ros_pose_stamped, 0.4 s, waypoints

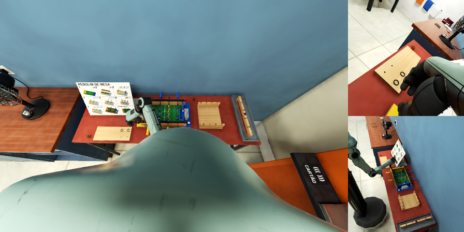R 419 371 109, 0 0 -100, -31 95 0, 27, tips 18 40 146, 31 86 150, 8 85 149, -13 49 79. Base. Head 10 62. Camera 94 11 944, 46 8 -88, 17 -99 0
pose: {position: {x: 0.4189, y: 0.3715, z: 0.1088}, orientation: {x: -0.158, y: 0.987, z: 0.000, w: 0.001}}
gripper: {position: 0.0268}
thumb: {thumb_x: 0.0183, thumb_y: 0.0397, thumb_z: 0.1462}
index: {index_x: 0.0310, index_y: 0.0858, index_z: 0.1503}
middle: {middle_x: 0.0078, middle_y: 0.0854, middle_z: 0.1495}
ring: {ring_x: -0.0134, ring_y: 0.0486, ring_z: 0.0794}
base: {forward: 0.0000, left: 0.0000, turn_left: 0.000}
head: {pan: 0.173, tilt: 1.083}

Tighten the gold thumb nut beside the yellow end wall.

pose: {position: {x: 0.4127, y: 0.3602, z: 0.1087}, orientation: {x: -0.158, y: 0.987, z: 0.000, w: 0.001}}
gripper: {position: 0.0394}
thumb: {thumb_x: 0.0194, thumb_y: 0.0273, thumb_z: 0.1485}
middle: {middle_x: 0.0078, middle_y: 0.0849, middle_z: 0.1495}
ring: {ring_x: -0.0134, ring_y: 0.0486, ring_z: 0.0795}
base: {forward: 0.0001, left: 0.0000, turn_left: -0.001}
head: {pan: 0.174, tilt: 1.083}
